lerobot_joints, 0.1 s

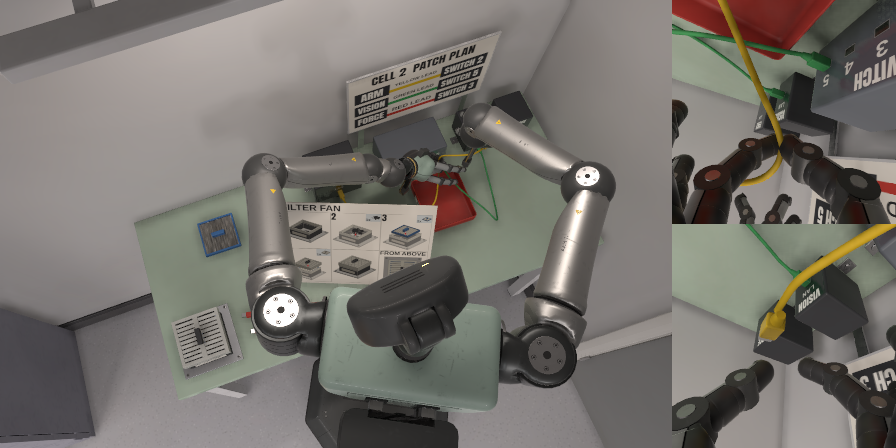R joints 96 19 -113 77 -70 -23 80, 712 -189 227, 47 -28 -84, 38 92 -10, 18, tips 0 -17 144, 23 81 143, 0 18 146, -23 88 141. L joints 79 23 -114 88 -9 -21 14, 654 -65 156, 54 -56 -63, 64 76 -13, 0, tips 0 4 145, 23 -78 145, 0 -7 148, -23 -78 145. Torso joints 870. Base. Camera -82 80 1620, 32 8 -94, 14 -99 -3
{"right_j1.pos": 95.9, "right_j2.pos": 18.6, "right_j3.pos": -112.9, "right_j4.pos": 76.9, "right_j5.pos": -70.4, "right_j6.pos": -23.2, "right_j7.pos": 79.6, "right_grip.pos": 14, "right_thumb_x.pos": 0.0, "right_thumb_y.pos": -16.9, "right_thumb_z.pos": 143.6, "right_index_x.pos": 23.0, "right_index_y.pos": 81.0, "right_index_z.pos": 143.1, "right_middle_x.pos": 0.0, "right_middle_y.pos": 18.3, "right_middle_z.pos": 145.9, "right_ring_x.pos": -23.0, "right_ring_y.pos": 87.6, "right_ring_z.pos": 141.0, "left_j1.pos": 79.2, "left_j2.pos": 22.8, "left_j3.pos": -114.5, "left_j4.pos": 88.4, "left_j5.pos": -9.1, "left_j6.pos": -21.0, "left_j7.pos": 14.1, "left_grip.pos": 0, "left_thumb_x.pos": 0.0, "left_thumb_y.pos": 4.3, "left_thumb_z.pos": 144.7, "left_index_x.pos": 23.0, "left_index_y.pos": -77.5, "left_index_z.pos": 144.8, "left_middle_x.pos": 0.0, "left_middle_y.pos": -6.7, "left_middle_z.pos": 147.5, "left_ring_x.pos": -23.0, "left_ring_y.pos": -78.2, "left_ring_z.pos": 144.7, "t1.pos": 870.0, "forward.pos": 0.0, "left.pos": 0.0, "turn_left.pos": 0.0}

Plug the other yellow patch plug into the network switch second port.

{"right_j1.pos": 95.9, "right_j2.pos": 18.6, "right_j3.pos": -112.9, "right_j4.pos": 76.9, "right_j5.pos": -70.4, "right_j6.pos": -23.2, "right_j7.pos": 79.6, "right_grip.pos": 20, "right_thumb_x.pos": 0.0, "right_thumb_y.pos": -22.0, "right_thumb_z.pos": 144.6, "right_index_x.pos": 23.0, "right_index_y.pos": 96.4, "right_index_z.pos": 133.9, "right_middle_x.pos": 0.0, "right_middle_y.pos": 21.4, "right_middle_z.pos": 146.0, "right_ring_x.pos": -23.0, "right_ring_y.pos": 99.5, "right_ring_z.pos": 131.4, "left_j1.pos": 79.2, "left_j2.pos": 22.8, "left_j3.pos": -114.5, "left_j4.pos": 88.3, "left_j5.pos": -9.1, "left_j6.pos": -21.0, "left_j7.pos": 14.1, "left_grip.pos": 0, "left_thumb_x.pos": 0.0, "left_thumb_y.pos": -20.2, "left_thumb_z.pos": 129.0, "left_index_x.pos": 23.0, "left_index_y.pos": -77.9, "left_index_z.pos": 144.7, "left_middle_x.pos": 0.0, "left_middle_y.pos": 32.2, "left_middle_z.pos": 120.6, "left_ring_x.pos": -23.0, "left_ring_y.pos": -78.2, "left_ring_z.pos": 144.8, "t1.pos": 870.0, "forward.pos": 0.0, "left.pos": 0.1, "turn_left.pos": 0.0}
